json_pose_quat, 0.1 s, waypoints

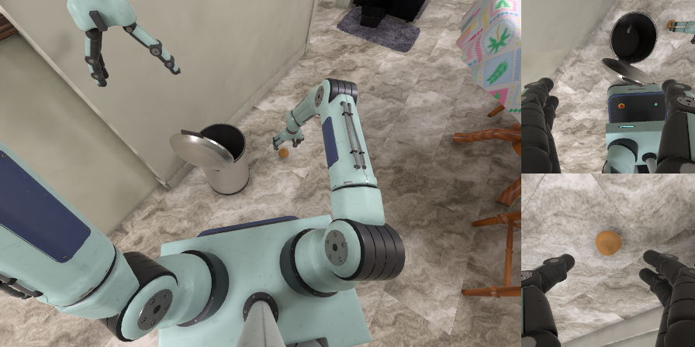R 708 -283 158, 19 0 -98, 0 100 0, 100, tips 0 -62 177, 15 61 178, -15 61 178. L 566 216 802, 0 0 -100, 0 -100 0, 152, tips 0 92 177, 15 -91 178, -15 -91 178. Camera 33 -11 1167, 45 -8 -89, -17 -98 0
{"right": {"position": [0.708, -0.283, 0.158], "rotation": [0.096, -0.002, 0.995, 0.001], "gripper": 0.100, "thumb": [0.000, -0.062, 0.177], "index": [0.015, 0.061, 0.178], "middle": [-0.015, 0.061, 0.178]}, "left": {"position": [0.566, 0.216, 0.802], "rotation": [0.000, -1.000, 0.000, 0.000], "gripper": 0.152, "thumb": [0.000, 0.092, 0.177], "index": [0.015, -0.091, 0.178], "middle": [-0.015, -0.091, 0.178]}}

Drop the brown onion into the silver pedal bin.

{"right": {"position": [0.711, -0.282, 0.126], "rotation": [0.090, 0.001, 0.996, 0.001], "gripper": 0.105, "thumb": [0.000, -0.065, 0.177], "index": [0.015, 0.063, 0.178], "middle": [-0.015, 0.063, 0.178]}}
